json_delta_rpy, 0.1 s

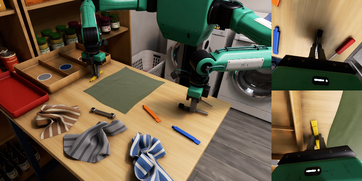R 656 -158 16, 0 0 -100, -32 95 0, 15. L 573 351 15, 0 1 -100, -97 -23 0, 9. Base. Camera 1194 588 551, -61 -54 -58, -66 75 -1

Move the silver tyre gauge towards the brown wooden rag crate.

{"right": {"position": {"x": -0.3, "y": -0.3, "z": 7.5}, "rotation": {"roll": -0.1, "pitch": 0.1, "yaw": 0.0}, "grip": 0.11}, "left": {"position": {"x": 0.0, "y": -3.9, "z": 10.6}, "grip": 0.07}}
